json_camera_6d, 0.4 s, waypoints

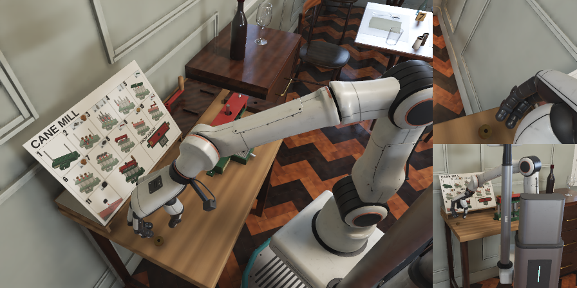R -151 222 783, 0 68 74, -97 19 -17, 40, tips 21 36 176, 34 98 178, 9 97 178, -14 57 94, -30 55 84. Camera 792, 0 -69 -73
{"arm": {"position": [-0.151, 0.222, 0.783], "rotation": [0.258, 0.711, -0.654, -0.966, 0.191, -0.174], "gripper": 0.040, "thumb": [0.021, 0.036, 0.176], "index": [0.034, 0.098, 0.178], "middle": [0.009, 0.097, 0.178], "ring": [-0.014, 0.057, 0.094], "little": [-0.030, 0.055, 0.084]}}

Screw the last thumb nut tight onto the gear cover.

{"arm": {"position": [-0.160, 0.247, 0.788], "rotation": [0.315, 0.687, -0.655, -0.949, 0.223, -0.223], "gripper": 0.040, "thumb": [0.021, 0.036, 0.176], "index": [0.034, 0.097, 0.178], "middle": [0.009, 0.097, 0.178], "ring": [-0.014, 0.057, 0.094], "little": [-0.030, 0.056, 0.084]}}
